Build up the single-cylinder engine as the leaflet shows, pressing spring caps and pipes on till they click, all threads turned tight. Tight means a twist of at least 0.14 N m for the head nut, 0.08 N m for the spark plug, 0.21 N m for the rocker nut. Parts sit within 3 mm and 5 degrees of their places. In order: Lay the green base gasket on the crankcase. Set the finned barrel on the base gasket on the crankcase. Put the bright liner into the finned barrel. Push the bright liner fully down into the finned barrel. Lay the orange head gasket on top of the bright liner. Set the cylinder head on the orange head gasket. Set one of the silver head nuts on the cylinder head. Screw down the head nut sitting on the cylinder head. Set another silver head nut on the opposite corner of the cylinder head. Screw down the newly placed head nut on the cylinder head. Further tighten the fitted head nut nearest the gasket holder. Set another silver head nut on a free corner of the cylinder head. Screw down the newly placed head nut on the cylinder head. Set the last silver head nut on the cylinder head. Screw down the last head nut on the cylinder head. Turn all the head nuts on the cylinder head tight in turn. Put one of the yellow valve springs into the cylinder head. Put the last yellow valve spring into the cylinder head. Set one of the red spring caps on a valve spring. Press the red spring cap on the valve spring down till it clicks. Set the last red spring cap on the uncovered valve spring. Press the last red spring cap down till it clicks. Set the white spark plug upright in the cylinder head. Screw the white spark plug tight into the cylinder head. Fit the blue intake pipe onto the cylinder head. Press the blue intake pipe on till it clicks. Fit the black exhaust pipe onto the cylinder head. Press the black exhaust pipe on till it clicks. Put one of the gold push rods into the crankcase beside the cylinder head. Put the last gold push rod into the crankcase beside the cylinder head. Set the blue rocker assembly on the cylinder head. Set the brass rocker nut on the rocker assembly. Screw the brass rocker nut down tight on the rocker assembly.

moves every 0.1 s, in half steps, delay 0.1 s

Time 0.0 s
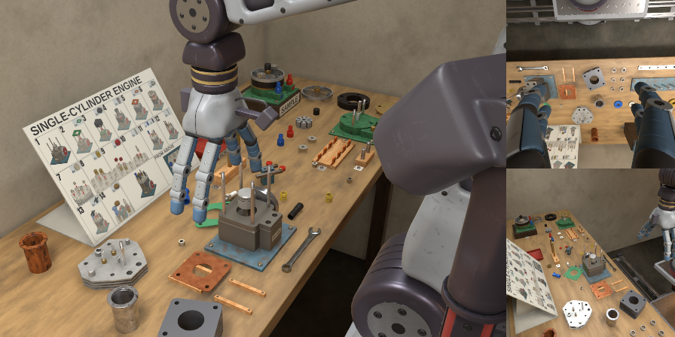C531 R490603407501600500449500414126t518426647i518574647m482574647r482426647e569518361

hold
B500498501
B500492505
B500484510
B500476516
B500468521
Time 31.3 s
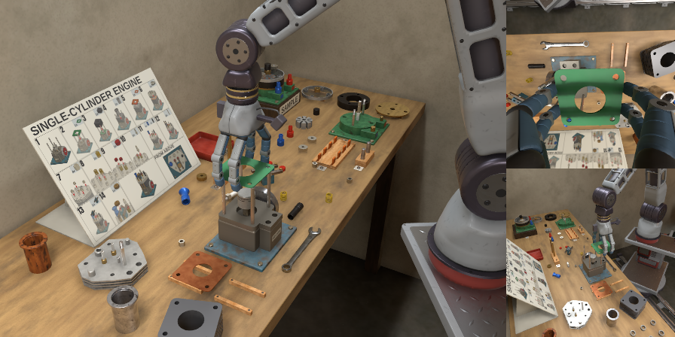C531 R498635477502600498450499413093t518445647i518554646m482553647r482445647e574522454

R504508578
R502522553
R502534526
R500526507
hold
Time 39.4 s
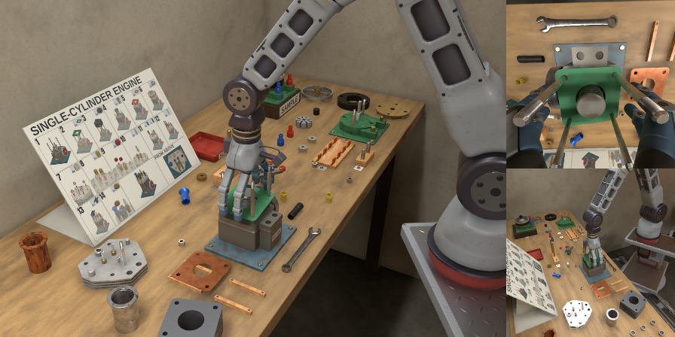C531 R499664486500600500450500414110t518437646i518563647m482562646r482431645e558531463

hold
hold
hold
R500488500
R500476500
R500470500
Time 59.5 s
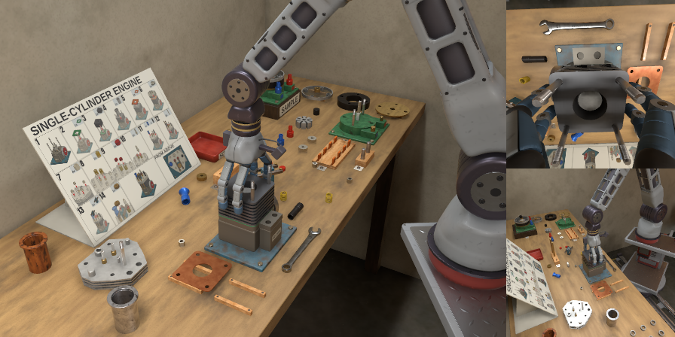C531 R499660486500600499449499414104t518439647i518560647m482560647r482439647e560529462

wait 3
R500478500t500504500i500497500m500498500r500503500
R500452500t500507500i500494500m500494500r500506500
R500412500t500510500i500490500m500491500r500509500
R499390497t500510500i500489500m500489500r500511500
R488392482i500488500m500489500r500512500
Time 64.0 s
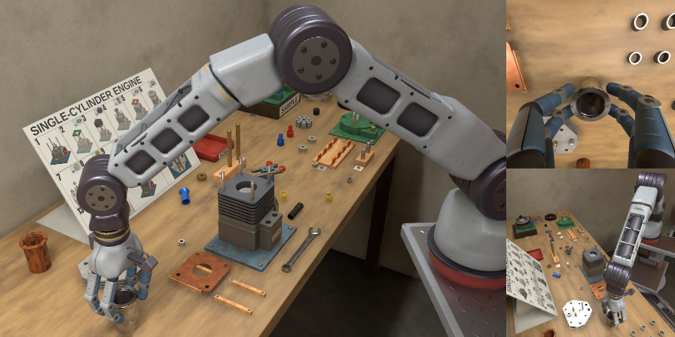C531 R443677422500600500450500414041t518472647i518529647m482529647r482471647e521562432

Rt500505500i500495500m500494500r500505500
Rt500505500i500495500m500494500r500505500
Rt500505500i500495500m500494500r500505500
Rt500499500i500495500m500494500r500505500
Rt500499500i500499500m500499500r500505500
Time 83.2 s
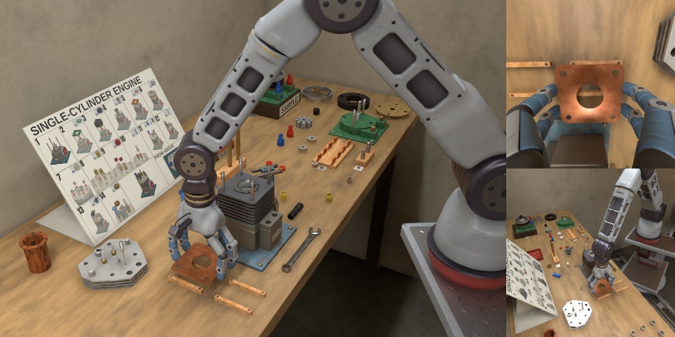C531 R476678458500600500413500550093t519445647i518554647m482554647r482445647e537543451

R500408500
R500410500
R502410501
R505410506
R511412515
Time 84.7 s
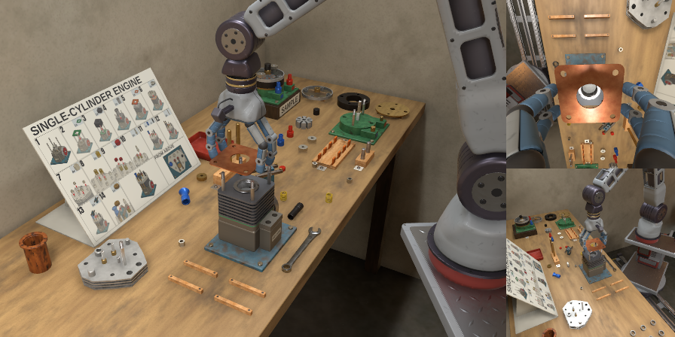C531 R498636486499600499414500550093t519445647i518554647m482554647r482445647e573523457

R508530513
R502518504
hold
hold
hold
hold
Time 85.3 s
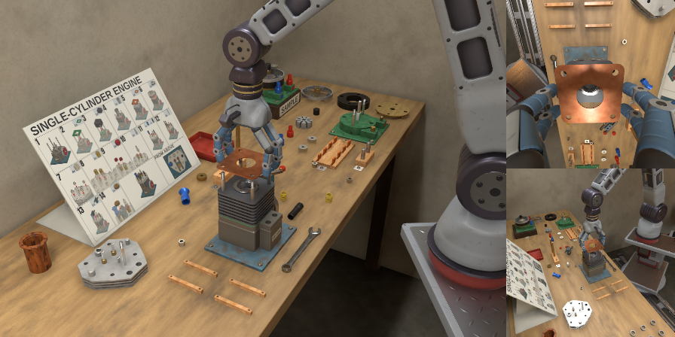C531 R499641488500600500414500550093t519445647i518554647m482554647r482445647e571524459

R502508501496500502500
R503516502492500504500
R502520504
R500516500
R498516499
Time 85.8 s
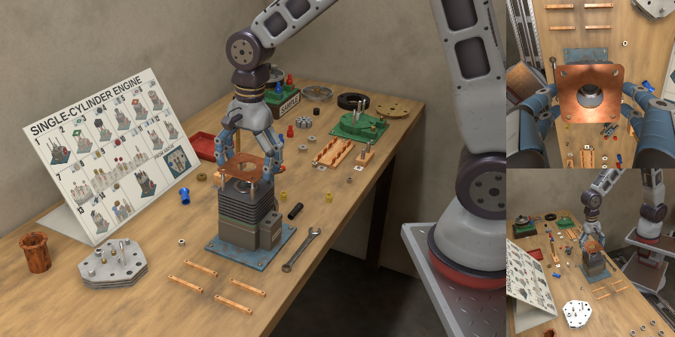C531 R500644488498600496414500550093t519445647i518554647m482554647r482445647e570524460

R501514498
R500510500
hold
hold
hold
R500516500
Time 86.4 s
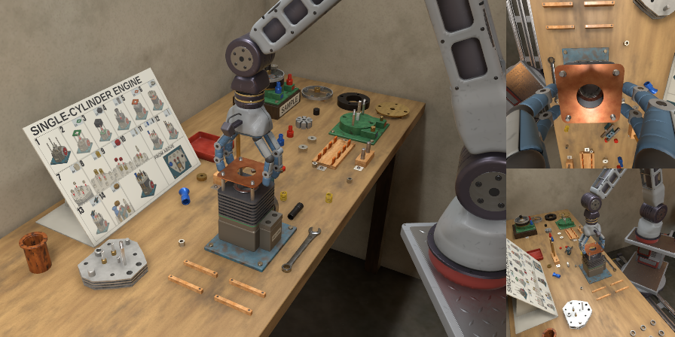C531 R500646488498600496414500550093t519445647i518554647m482554647r482445647e569525461

R500534500
R500542500
R500534500
R500520500
hold
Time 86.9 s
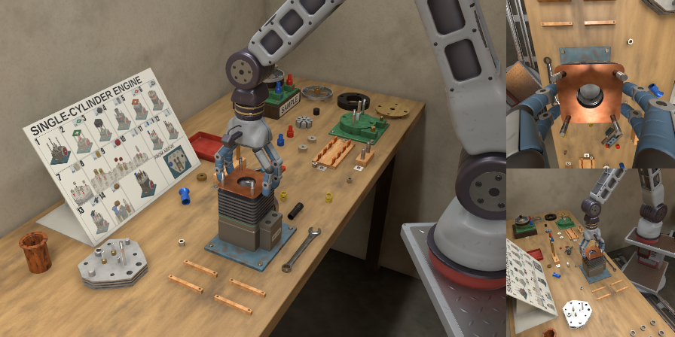C531 R500654488498600496414500550093t519445647i518554647m482554647r482445647e564527463

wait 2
R500500500t500501500i500498500m500498500r500503500
Rt500501500i500500501m500500501r500501500
Rt500499500i500501500m500501500r500499500
Rt500499500i500501500m500501500
Rt500497500i500502500m500503500r500497500
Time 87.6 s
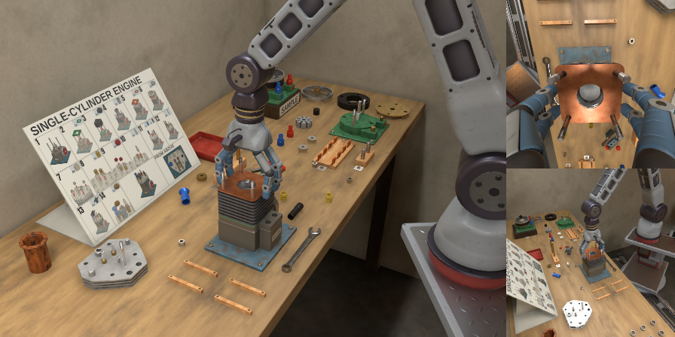C531 R500654488498600496414500550095t519444647i518555647m482555647r482444647e564527463

Rt500496500i500505500m500505500r500495500
Rm500505500r500496500
hold
hold
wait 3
R500480500t500498500i500502500m500502500r500498500
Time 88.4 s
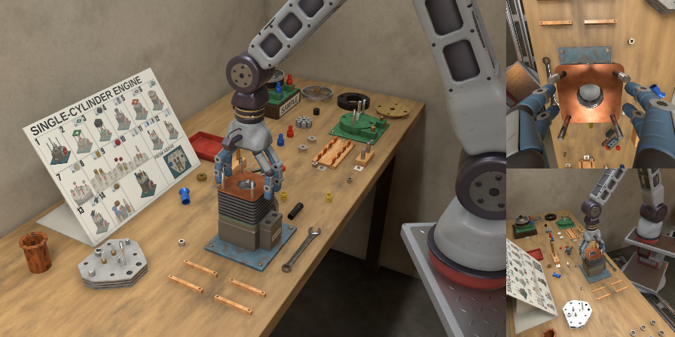C531 R500654488498600496414500550103t519440647i518559647m482560647r482440647e564527463

R500456500t500495500i500506500m500505500r500495500
R500422500t500491500i500509500m500509500r500491500
R497404498t500490500i500511500m500511500r500489500
R478416490t500491500i500509500m500510500r500490500
R452452481
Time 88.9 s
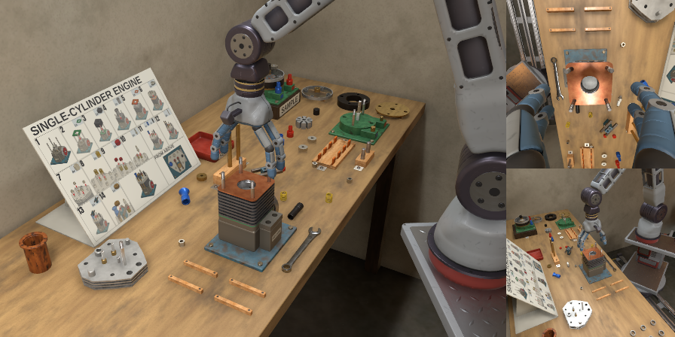C531 R496635486498600496414500550126t519428647i518573647m482573647r482427647e573523458

R424498469i500502500m500502500
R402530462501498498500
R391552457
R391556457503498499500
R391556457
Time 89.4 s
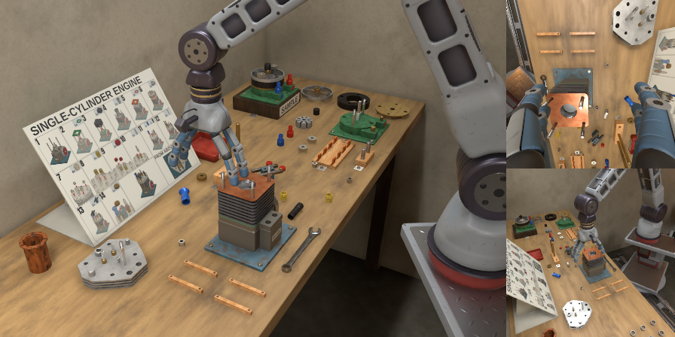C531 R474643478499600498413501549126t519426647i518574647m482574647r482426647e553532458

R390558455
R391556457502498501500
R391556457
R391556457502498501500
R395562459
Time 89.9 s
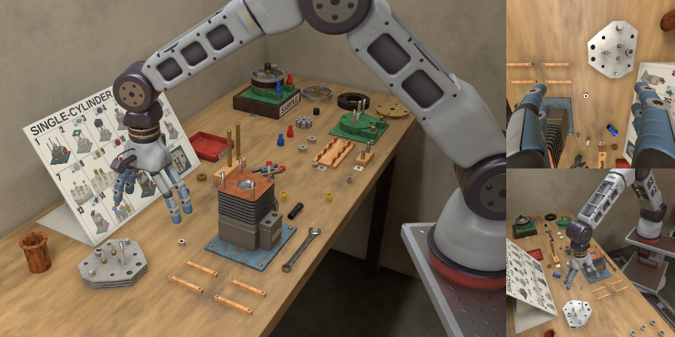C531 R442659465500600499412501548126t519426647i518574647m482574647r482426647e529552455

R410576465502498501500
R432588475
R461580485500500500500
R485558494
R498530499
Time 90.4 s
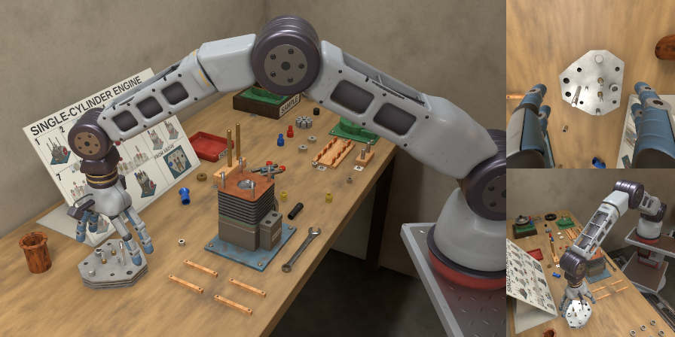C531 R430677461501600500412501548126t519426647i518574647m482574647r482426647e514573452

hold
hold
hold
hold
hold
R498522499
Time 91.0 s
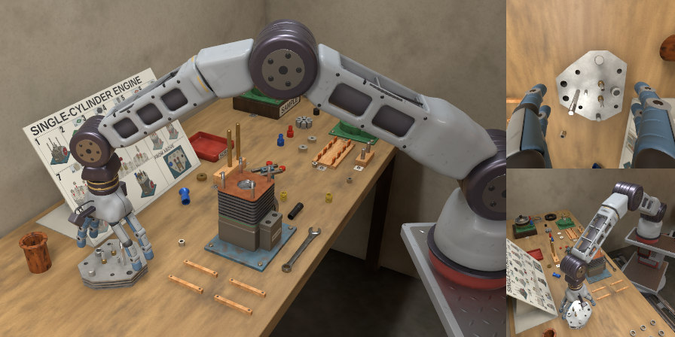C531 R430678461500600500412500548126t519426647i518574647m482574647r482426647e514573452

R495546497
R497554498
R498538499502500501500
R500522500
hold
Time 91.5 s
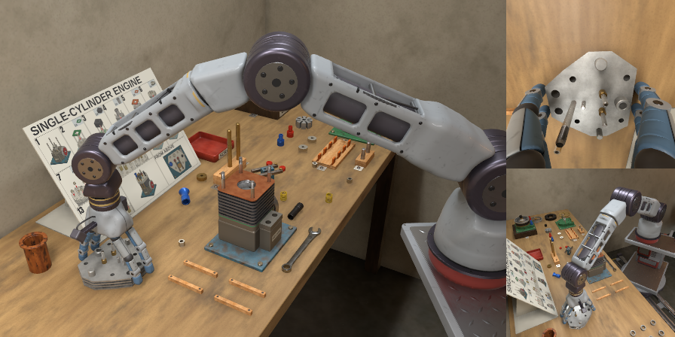C531 R430688460500600500412500548126t519426647i518574647m482574647r482426647e511578452

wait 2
Rt499503500i500497500m500497500r500504500
Rt499505500i500495500m500495500r500505500
hold
Rt500503499i500497499m500497499r500504499
Rt500498500i500501500m500496500r500499500
Rt500505502i500492503m500492503r500509503
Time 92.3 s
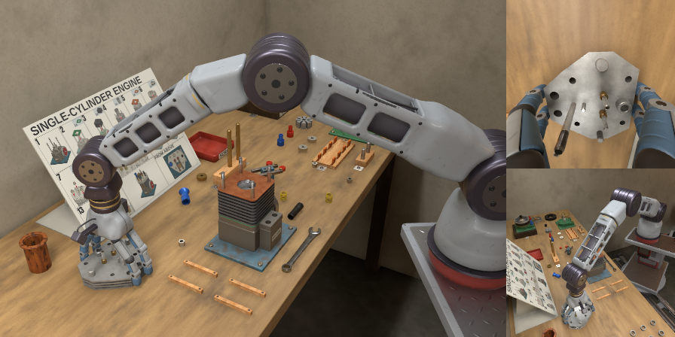C531 R430688460500600500412500548124t518429647i518570647m482568647r482430646e511578452

Rt500521505i500469505m500469505r500532505
Rt500536504i500447501m500448501r500555501
Rt500541502i500440497m500440497r500561497
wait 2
R500478500
R500452500
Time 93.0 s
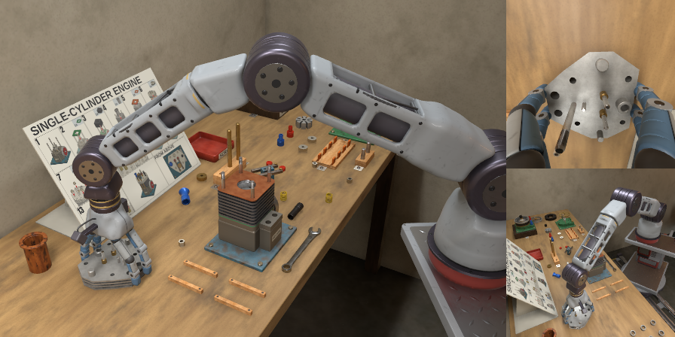C531 R430686460501600500412500548117t518433648i518567648m482566648r482433647e512578452

R497408501
R500372500
R514358505
R534364511
R561384520
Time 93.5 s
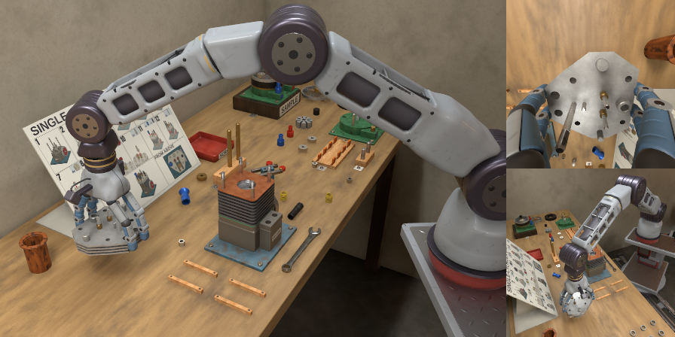C531 R434656462500600500412500548117t518433648i518567648m482567648r482433647e521562452

R584400529500502500500
R604422536
R614436540
R620446541501502498500
R620452541
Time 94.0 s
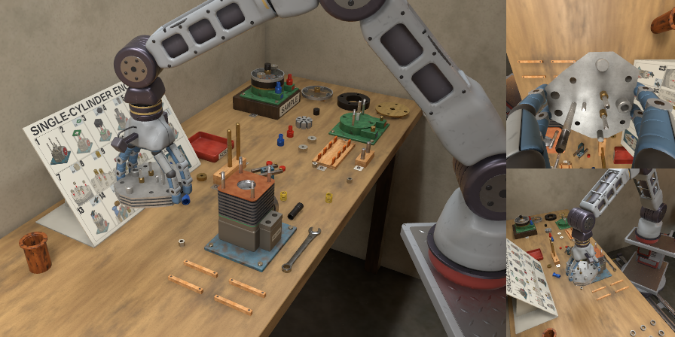C531 R462639471500600501413500549117t518433648i518567648m482566648r482433647e544538455

R620454541500502500500
R621454543500502500500
R622454541
R618460540
R600488535
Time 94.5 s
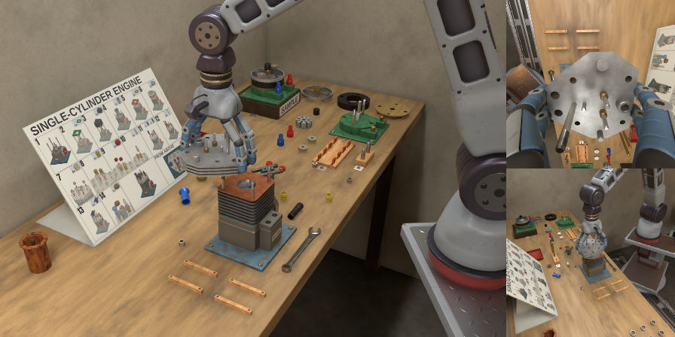C531 R494629482499600500413499550117t518433648i518567648m482566648r482433647e571523455

R576518528501502498500
R543540515
R520542506
R503528502500500500500
hold
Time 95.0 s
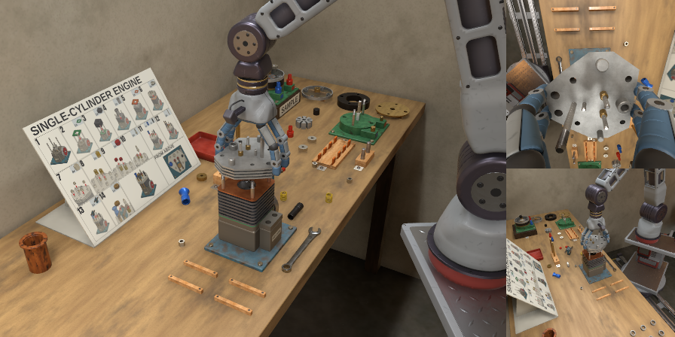C531 R502638484500600500414500551117t518433648i518567648m482566648r482433647e575522456

hold
hold
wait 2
R500504500
R500512500
R500516500
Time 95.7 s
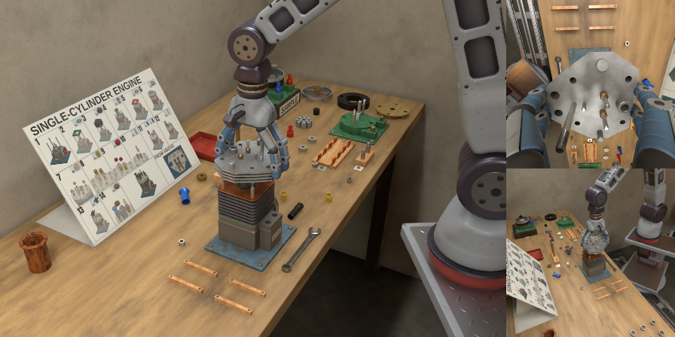C531 R502641484500600500414500551117t518433648i518567648m482566648r482433647e574522457

R501514498
hold
R500500500
hold
hold
R500512500
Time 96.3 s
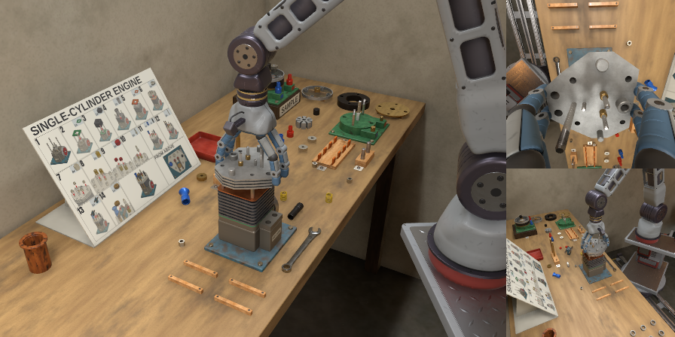C531 R502643484500600500414500551117t518433648i518567648m482566648r482433647e572523457

R500528500
R500536500
R502526501
R500514500
hold
